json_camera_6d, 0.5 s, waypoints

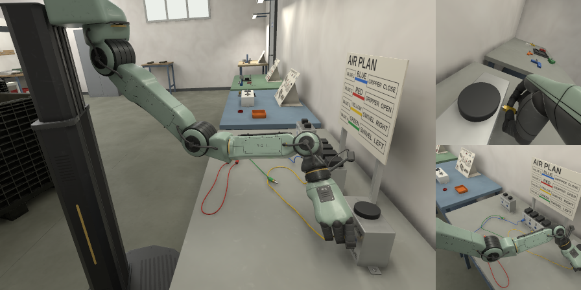R 329 246 655, 35 88 31, -16 39 -91, 0, tips 20 46 128, 24 71 131, 8 54 75, -14 52 67. Base. Camera 1343, -5 -92 -38
{"arm": {"position": [0.329, 0.246, 0.655], "rotation": [0.922, -0.270, -0.279, -0.162, 0.385, -0.909], "gripper": 0.000, "thumb": [0.020, 0.046, 0.128], "index": [0.024, 0.071, 0.131], "middle": [0.008, 0.054, 0.075], "ring": [-0.014, 0.052, 0.067]}, "base": [0.000, 0.000, 0.000]}

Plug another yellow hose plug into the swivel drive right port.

{"arm": {"position": [0.339, 0.245, 0.655], "rotation": [0.909, -0.243, -0.337, -0.229, 0.384, -0.894], "gripper": 0.000, "thumb": [0.027, 0.070, 0.112], "index": [0.029, 0.047, 0.113], "middle": [0.008, 0.054, 0.076], "ring": [-0.014, 0.052, 0.067]}, "base": [0.000, 0.000, 0.000]}
